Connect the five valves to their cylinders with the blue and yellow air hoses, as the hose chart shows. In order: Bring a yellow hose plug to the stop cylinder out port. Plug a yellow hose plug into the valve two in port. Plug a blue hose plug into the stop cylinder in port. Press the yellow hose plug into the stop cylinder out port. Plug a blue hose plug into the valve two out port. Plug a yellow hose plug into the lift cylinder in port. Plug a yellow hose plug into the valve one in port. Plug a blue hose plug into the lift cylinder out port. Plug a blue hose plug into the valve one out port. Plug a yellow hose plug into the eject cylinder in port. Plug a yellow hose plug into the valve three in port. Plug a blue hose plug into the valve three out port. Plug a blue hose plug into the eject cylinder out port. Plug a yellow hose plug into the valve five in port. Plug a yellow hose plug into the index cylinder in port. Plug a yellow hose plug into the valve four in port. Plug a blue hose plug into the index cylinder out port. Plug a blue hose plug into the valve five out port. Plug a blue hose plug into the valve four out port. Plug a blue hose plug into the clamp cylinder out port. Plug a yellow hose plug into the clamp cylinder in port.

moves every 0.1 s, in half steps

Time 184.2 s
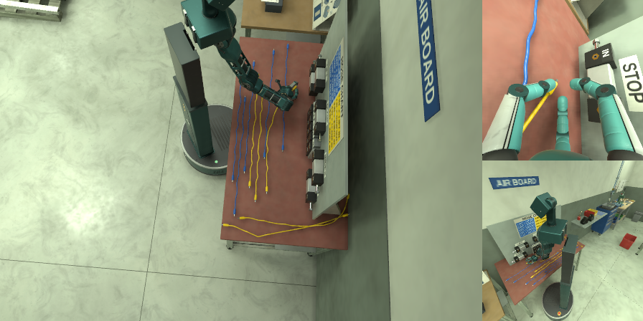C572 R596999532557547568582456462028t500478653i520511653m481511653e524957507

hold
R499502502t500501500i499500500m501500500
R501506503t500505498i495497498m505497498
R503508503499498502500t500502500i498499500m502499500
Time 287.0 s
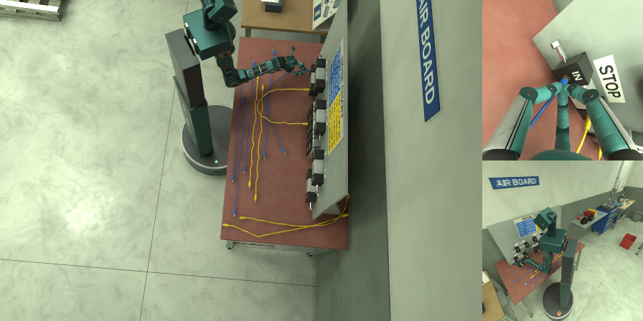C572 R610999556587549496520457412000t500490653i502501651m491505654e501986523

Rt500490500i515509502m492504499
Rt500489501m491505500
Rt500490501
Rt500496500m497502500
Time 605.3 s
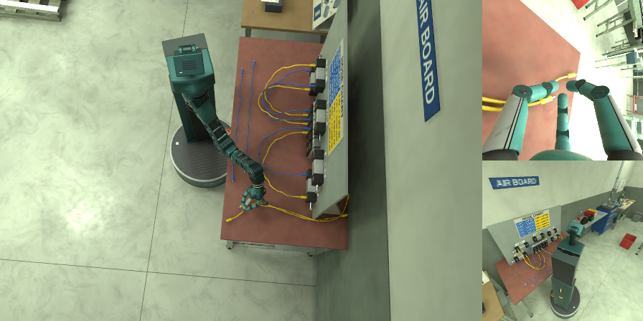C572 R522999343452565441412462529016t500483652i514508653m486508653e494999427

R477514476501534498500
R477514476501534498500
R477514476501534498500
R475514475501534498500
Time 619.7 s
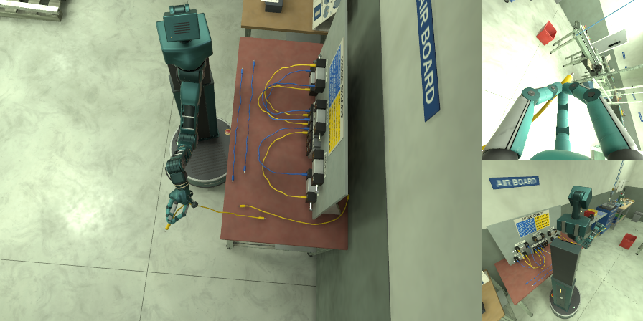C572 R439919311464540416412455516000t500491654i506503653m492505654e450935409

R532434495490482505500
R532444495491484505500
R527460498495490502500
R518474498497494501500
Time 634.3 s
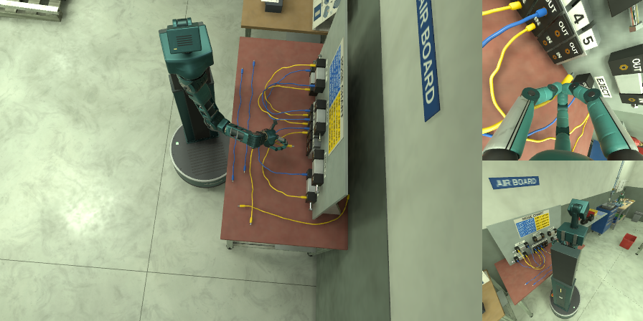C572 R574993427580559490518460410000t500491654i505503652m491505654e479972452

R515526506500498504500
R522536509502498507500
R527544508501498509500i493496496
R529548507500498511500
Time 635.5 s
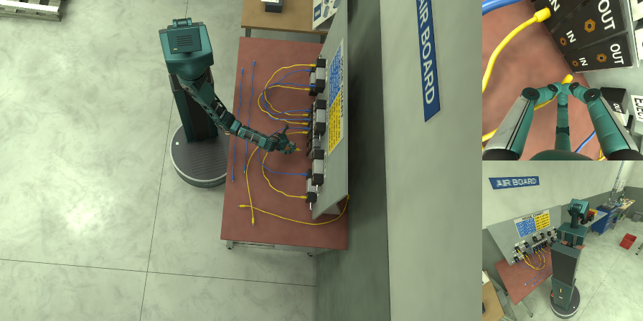C572 R590999430571570493525464410000t500491654i505503652m491505654e494966449

R518520498
R513516499
R508508501
R504504501
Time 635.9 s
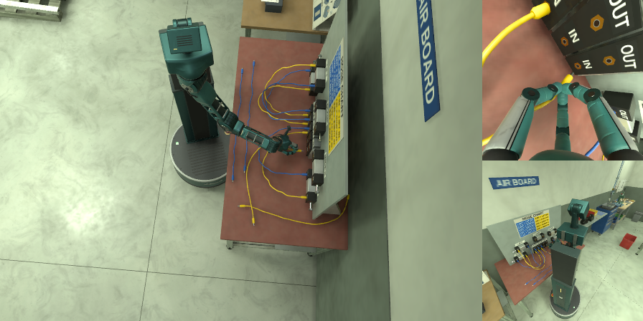C572 R593999430571570493525464410000t500491654i505503652m491505654e497964448

R502502501
hold
hold
hold
R504500500
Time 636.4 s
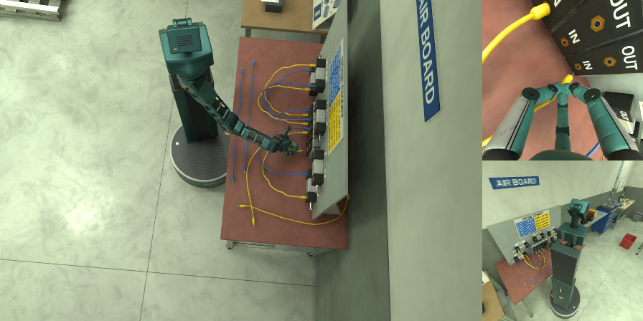C572 R593999430571570493525464410000t500491654i505503652m491505654e498964447

R511500500499500497500
R514498501500500496500
R513498501500500496500
R511498500
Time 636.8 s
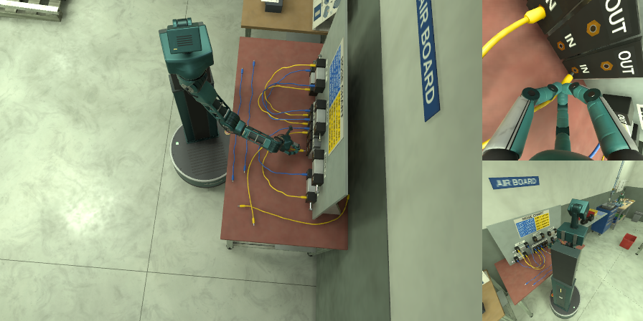C572 R596999430573568492525463410000t500491654i505503652m491505654e499963447

R509500499
R506500500
R506500500
R506500500
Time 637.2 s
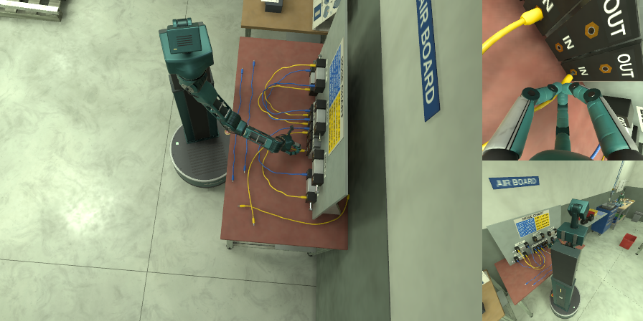C572 R598999430573568492524463410000t500491654i505503652m491505654e501962447

R506498500
R506498500
R509498499
R509500499
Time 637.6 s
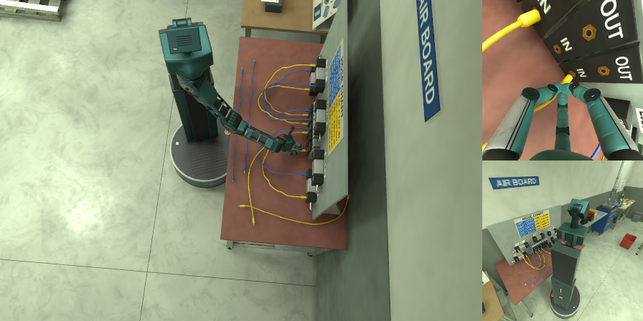C572 R599999430573568492525464410000t500491654i505503652m491505654e502961446

R509500499t500511495i491495494m513493492
Rt500512494i489494493m514492491
Rt500513493i488493492m516491490
Rt500514493i486492491m517490489
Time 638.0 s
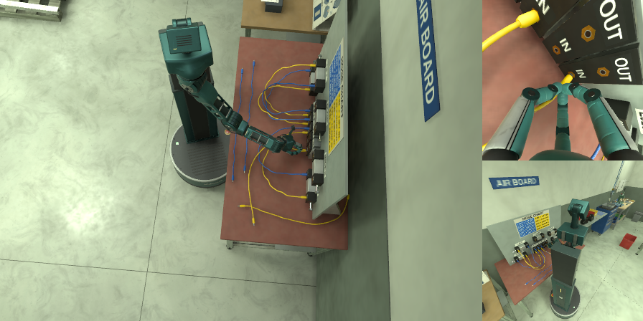C572 R599999430573568492524463410000t500491653i505503652m492505654e503960446

Rt500515492i486492490m518489488
Rt500516491i485491489m519489487
Ri484491489m520489487
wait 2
Rt500514492i487492491m517490488
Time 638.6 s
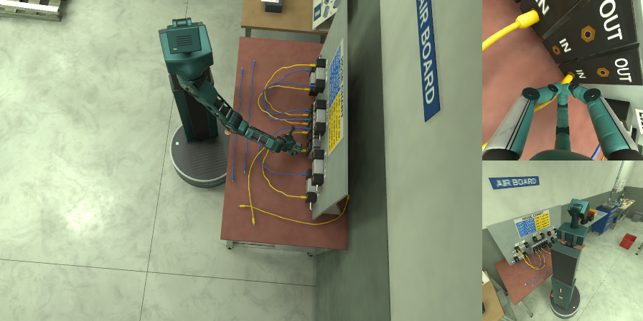C572 R599999430573568492525463410000t500492653i504503652m492505654e503960446

R503500499t500505496i496498496m508495494
Rt500495499i507504500m497502498
Rt500491499i510506501m493504499
Rt500491500m493504499
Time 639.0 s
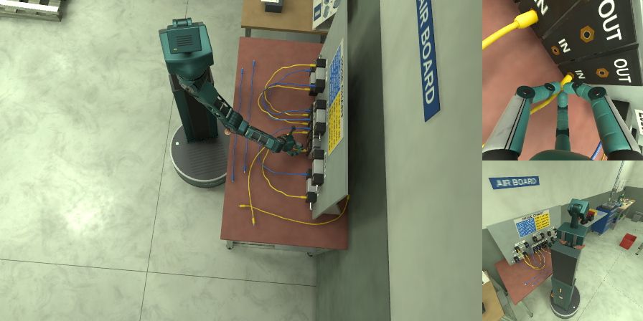C572 R600999430573568492524463410011t500486652i511506652m488507652e503960446

hold
Rt500498500m498501500
Rt500501500
R498500499t500501500
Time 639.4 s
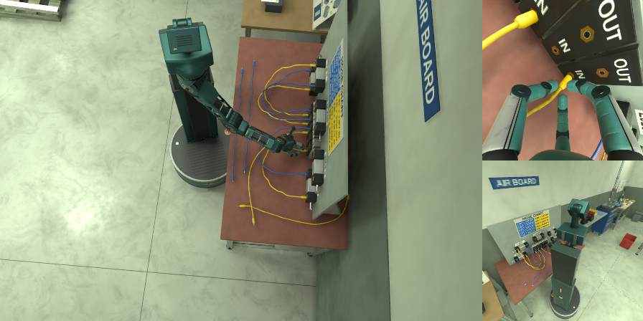C572 R600999430573568492524463410018t500482652i515508653m485509652e503960446

R496500500
R494502500500500496500
R496504499499498487500
R496506499497498480500
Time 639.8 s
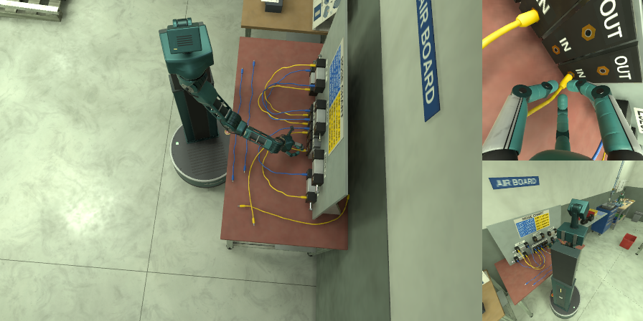C572 R599999430577563493523461411018t500483652i515508653m485509652e501962446

R496506499498498478500
R496506499499498476500
R498504499499498476500
R498506499498498478500
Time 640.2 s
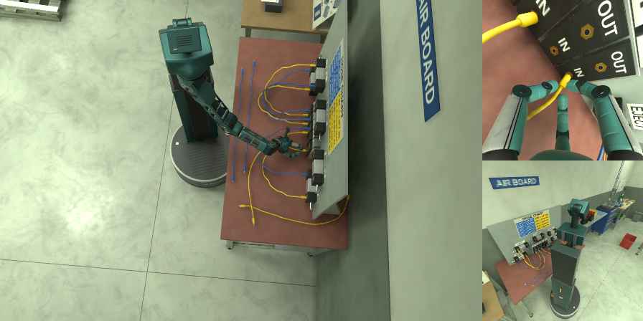C572 R599999430586551493518458411018t500483652i515508653m485509652e496964447

R498506499498498478500
R496506499498498478500
R496506499498498478500
R498504499498498482500
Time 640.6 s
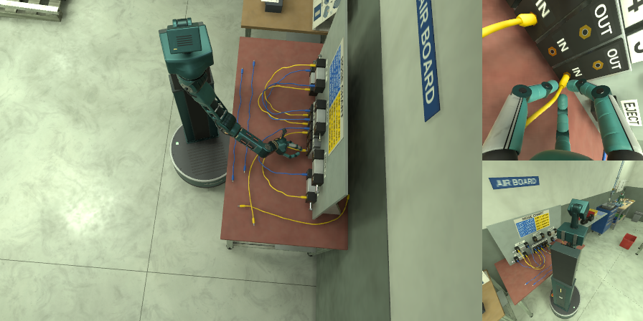C572 R598999430594535494512454412018t500483652i515508653m485509652e494965447

hold
R500500500499500497500
hold
Rt500505500i495497500m504498500
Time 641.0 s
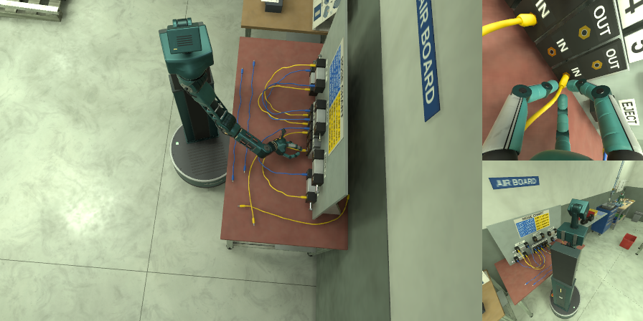C572 R598999430594532494510453412018t500483652i515508653m485509652e494965447

hold
Rt500505500m504498500
Rt500503499i496498498m503498499
Rt500509495i488493493m511493494
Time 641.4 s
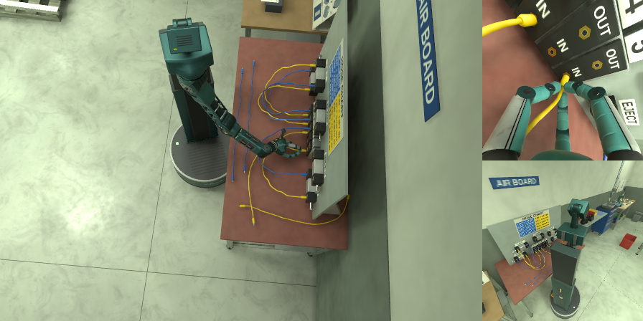C572 R598999430594533494511453412007t500488652i509505652m489506652e494965447

Rt500502499i498499499m502499499
Rt500506497i493496496m507496496
Rt500505498i494497497m506497497
hold
Rt500504498i495497497m505497497
hold
Rm504497498
Ri496497498
R501500498
R506500496
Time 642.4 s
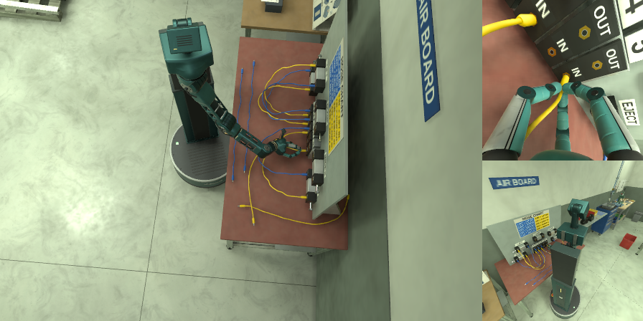C572 R599999430594533494511453412004t500489652i507504651m491505651e495965446

R510500495
R512498496
R516496498
R520498499
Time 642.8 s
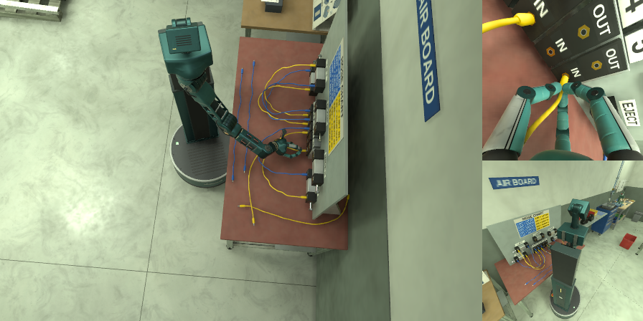C572 R599999429594533494511453412003t500489651i507504651m491505651e496964446

R520498499
hold
hold
hold
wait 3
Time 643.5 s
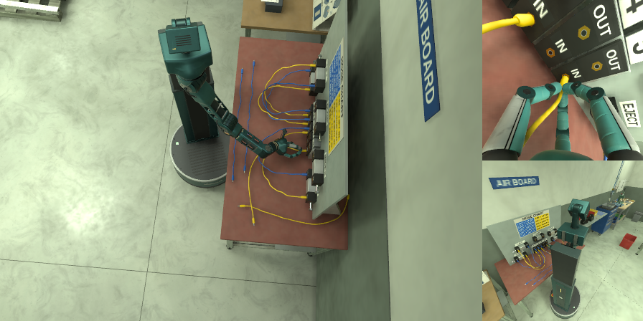C572 R600999430594533494511453412003t500489651i507504651m491505651e497963445

R516496498
hold
hold
R514496497
hold
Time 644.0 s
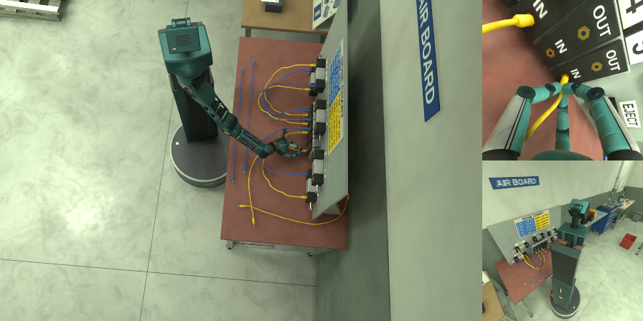C572 R600999430594533494511453412003t500489651i507504651m491505651e497964445

hold
hold
R516496498
R518494498
hold
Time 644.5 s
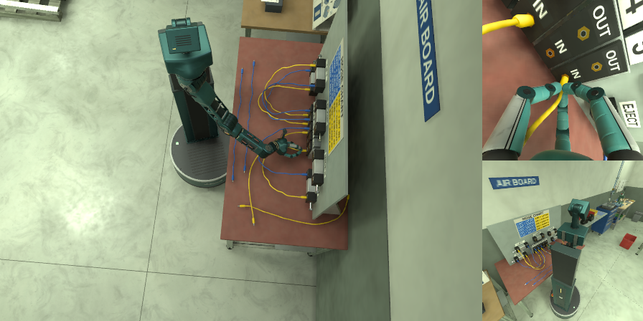C572 R600999430594533494511453412003t500489651i507504651m491505651e497963445

hold
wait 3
R520494497
R523494496
R523494496
